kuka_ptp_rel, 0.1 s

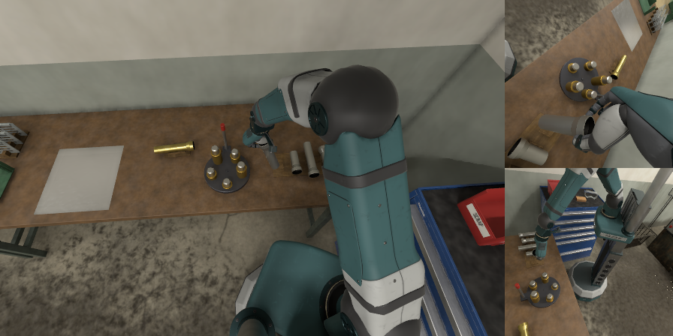R joints -45 39 103 19 -70, 459 364 1035, 44 -36 -82, -22 85 -48, 25, tips 16 20 124, 16 74 125, 7 45 63. Torso joints 803. Base. Camera 0 200 1737, 44 20 -88, 42 -91 0

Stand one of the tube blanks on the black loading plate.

PTP_REL {A1 -0.04, A2 -0.60, A3 0.33, A4 -1.06, A5 3.29}
GRIP(9.7)
SET_thumb({thumb_x -1.1, thumb_y -0.6, thumb_z 0.6})
